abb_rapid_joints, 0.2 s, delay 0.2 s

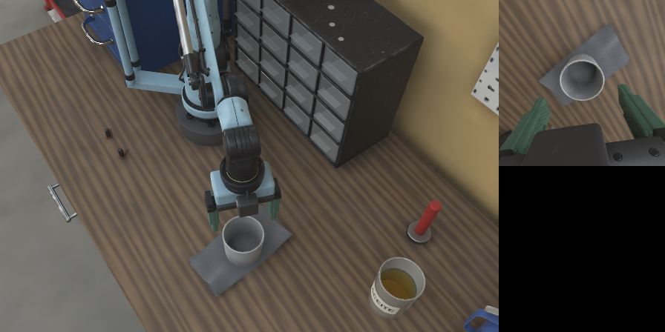R joints -23 5 114 0 90 0, 321 134 143, 0 0 -100, 38 -92 0, 94. Camera 752 214 934, -56 -9 -82, -16 99 0
MoveAbsJ [-22.5,4.5,114.2,0.2,89.9,-0.1], vmax, fine, tool0;
g_MoveTo 93.5;

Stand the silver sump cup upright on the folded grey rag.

MoveAbsJ [-22.6,2.7,109.5,0.2,89.9,-0.1], vmax, fine, tool0;
